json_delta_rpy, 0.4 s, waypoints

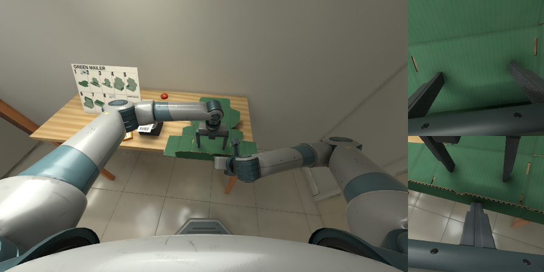R 449 -65 864, 54 27 -80, 8 -96 -27, 0. L 549 -39 835, 0 0 -100, -9 -100 0, 125. Base. Head 0 52. Camera 128 1 1468, 61 0 -79, 0 -100 0

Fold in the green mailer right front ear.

{"right": {"position": {"x": -23.2, "y": -38.4, "z": -4.2}, "rotation": {"roll": 9.5, "pitch": 12.4, "yaw": 4.9}}, "left": {"position": {"x": -0.1, "y": -0.6, "z": -10.7}}, "base": {"forward": -0.1, "left": 0.0, "turn_left": 0.0}, "head": {"pan": -0.1, "tilt": 0.0}}
